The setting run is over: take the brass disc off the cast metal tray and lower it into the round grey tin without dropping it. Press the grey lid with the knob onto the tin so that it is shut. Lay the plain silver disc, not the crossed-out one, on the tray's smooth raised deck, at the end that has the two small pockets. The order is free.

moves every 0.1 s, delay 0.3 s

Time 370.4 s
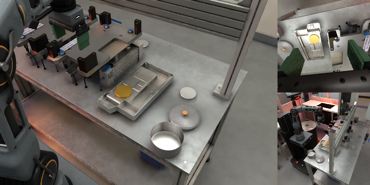C546 R448608408499600501417499556094e435563324

hold
R505506501500495500500
R513514503500486500500
R522524505500478500500
R528530506500472500500
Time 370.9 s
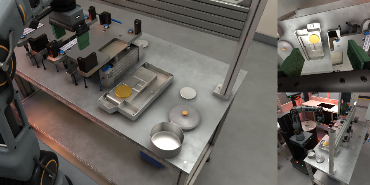C546 R448608408499600501417499556094e435563324

R530534506500469500500
R531535506500467500500
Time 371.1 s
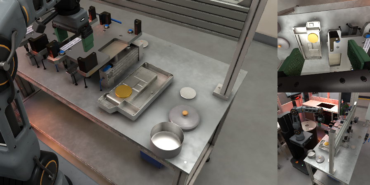C546 R451612409499600501411499545094e435563325

R530536506500467500500
R529537506500468500500
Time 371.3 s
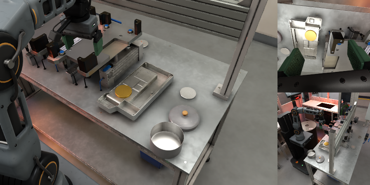C546 R457618410499600501403499525094e436563327

R528538506500468500500
R527538505500468500500
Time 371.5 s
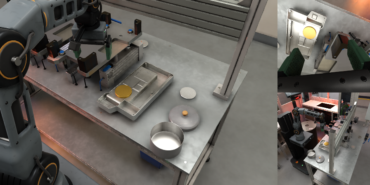C546 R464626412499600501400499502094e438564331

R525539505500468500500
R524540505500468500500
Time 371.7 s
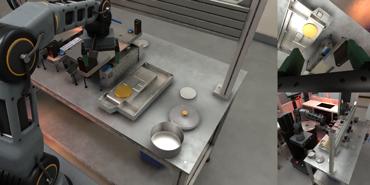C546 R470634413499600500402499479094e441565335

R523540505500468500500
R522540505500468500500
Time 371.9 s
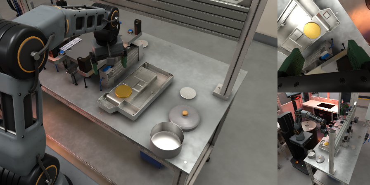C546 R475642414499600500410499457094e443566339

R517536504500471500500
R513530503500477500500
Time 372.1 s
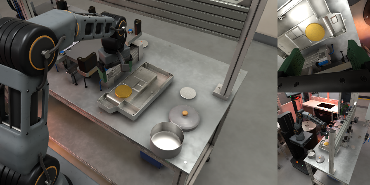C546 R480650416499600499422499437094e447569344

R507519501501486499500
R503508500501494499500
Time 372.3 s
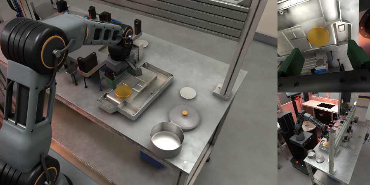C546 R484659417499600499438498421094e450571348

hold
R500499500500500500500
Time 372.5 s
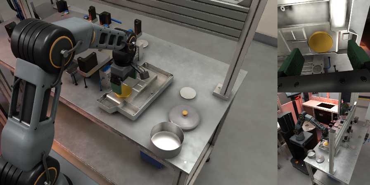C546 R487664417499600499451498413094e453574352

R500500501500500500489
R498505504
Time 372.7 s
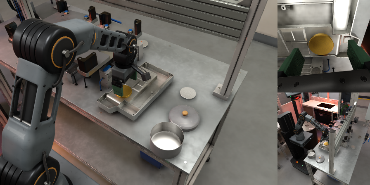C546 R487665417499600499453499412094e453574352

R494513509
R492521512
R492524511
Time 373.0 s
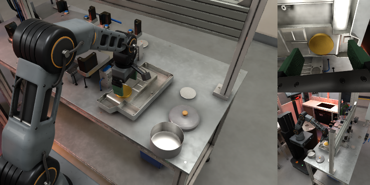C546 R487665417499600499453499412094e453574352

R495522506
R498517502
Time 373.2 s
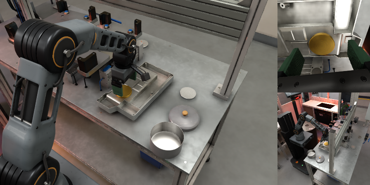C546 R486668419499600499453499412092e453575354

R500510500
hold
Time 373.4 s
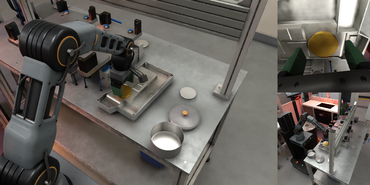C546 R484673422500600499453499412083e454578357

hold
R500500500500500500460
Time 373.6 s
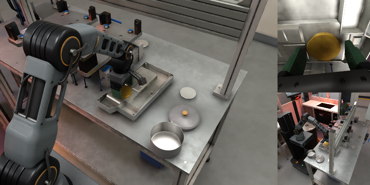C546 R484676422500600499453499412083e454579359

R500500500500500500460
R500500500500500500460
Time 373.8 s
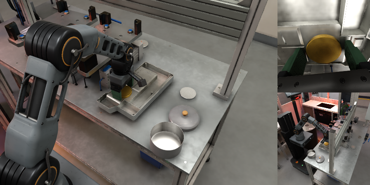C546 R484678422499600499453499412083e455579360

hold
hold
R500500500500500500460
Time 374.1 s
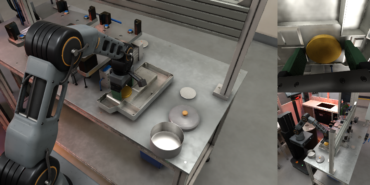C546 R484678422499600499453499412083e455579360

R500500500500500500490
R500500500500500500490
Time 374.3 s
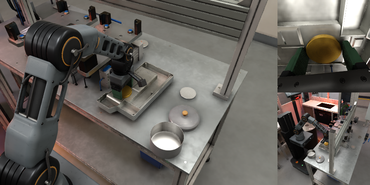C546 R484678422499600499453499412070e455579360

R500500500500500500490
R500493500
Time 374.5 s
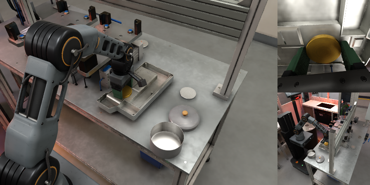C546 R484678422499600499453499412069e455579360

R501481499
R507474490
R517474476
R525482464
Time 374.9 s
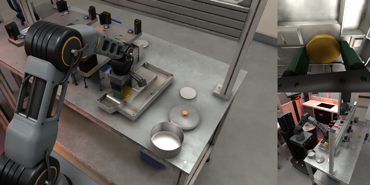C546 R484677422499600499453499412069e454579359

R529491459
R530498456
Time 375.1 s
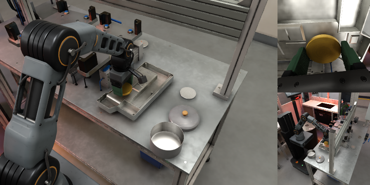C546 R485672421500600499453499412069e454577356

R531499455
R531499455
